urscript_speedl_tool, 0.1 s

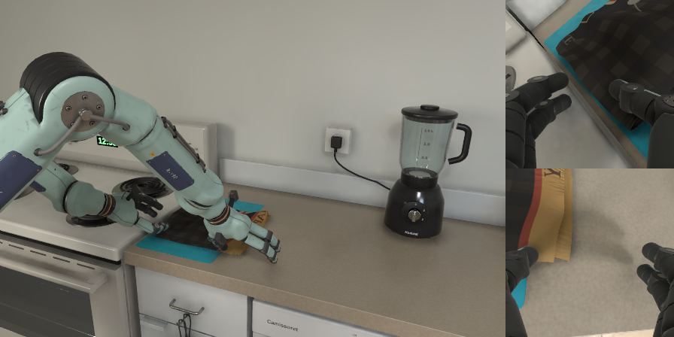R -8 534 926, 36 78 50, 89 -13 -44, 129, tips 0 -76 177, 15 75 178, -15 75 178. L -279 534 1103, 58 50 64, 53 36 -77, 49, tips 0 36 177, 15 -35 178, -15 -35 178. Camera 569, 0 32 95, 100 -1 0

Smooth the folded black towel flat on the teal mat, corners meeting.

speedl(in_tool([-0.006, 0.003, 0.007, 0.00, 0.00, 0.00]), a=5) # right
rq_move(39) # right
set_thumb([0.000, 0.000, 0.000]) # right
set_index([0.000, 0.000, 0.000]) # right
set_middle([0.000, 0.000, 0.000]) # right
speedl(in_tool([0.000, 0.000, 0.000, 0.00, 0.00, 0.00]), a=5) # left
rq_move(169) # left
set_thumb([0.000, 0.000, 0.000]) # left
set_index([0.000, 0.000, 0.000]) # left
set_middle([0.000, 0.000, 0.000]) # left
